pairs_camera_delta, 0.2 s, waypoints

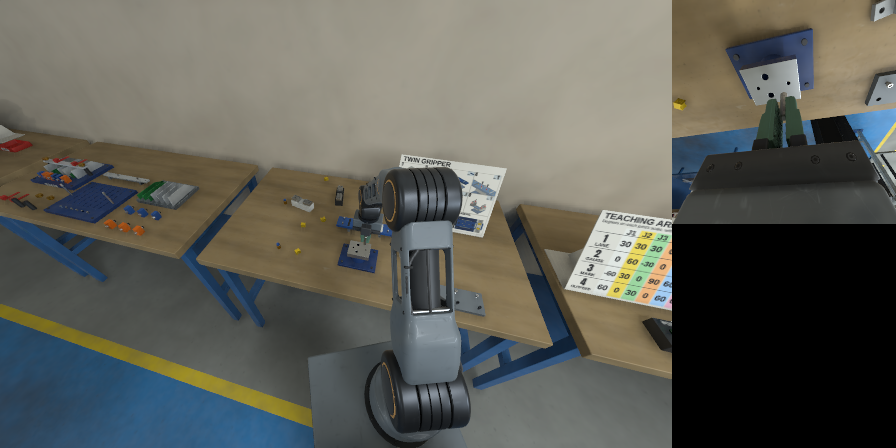R 109 47 820, 0 70 71, 97 18 -18, 8. Base. Head -10 46. Camera 763, 0 -69 -72

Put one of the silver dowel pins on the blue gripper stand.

position x=-20 y=-2 z=+25 rotation rx=+0.2 ry=-0.1 rz=+0.2 grip=-8 | base forward=+0 left=+0 turn_left=+0.0 | head pan=+0.1 tilt=+0.0
